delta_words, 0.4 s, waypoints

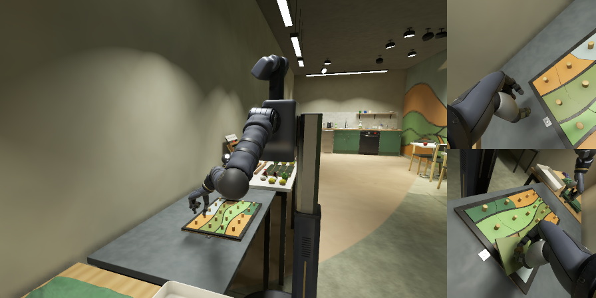R 47 475 1475, 5 100 -3, 0 -2 -100, 3, tips 15 33 124, 16 57 126, 6 45 65, -10 42 57, -22 41 52. L -111 439 1062, 0 100 1, 90 1 -43, 18, tips 15 -23 125, 15 -70 126, 7 -43 74, -10 -40 66, -22 -39 59. Base. Camera 1354, 0 14 99, 100 0 0

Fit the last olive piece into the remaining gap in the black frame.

R left 2 down 25 near 25 tipnear 2 ccw 21 tipright 2 close 3t500508497i501491497m500500500r500500501l501499501 L left 29 up 1 near 46 ccw 14 close 1t500500500i500500500m500500500r500500500l500500500 B500500500
